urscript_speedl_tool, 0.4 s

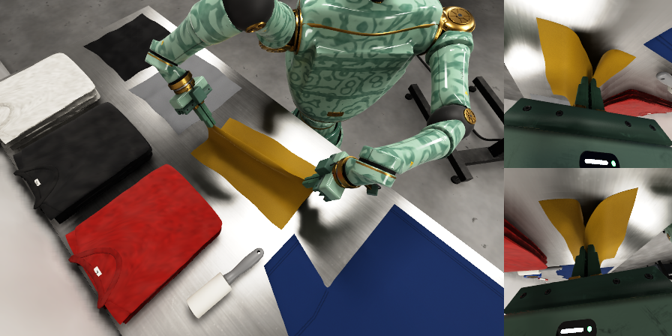R -125 616 467, 46 83 -33, 55 3 83, 2. L 151 619 272, -44 87 22, -52 -5 -85, 2. Camera 727, 0 89 45, 100 0 0

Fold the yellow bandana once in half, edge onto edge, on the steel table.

speedl(in_tool([-0.095, -0.144, -0.059, -0.11, -0.01, -0.25]), a=5) # right
rq_move(245) # right
speedl(in_tool([-0.015, 0.049, -0.111, -0.19, 0.00, -0.20]), a=5) # left
rq_move(245) # left
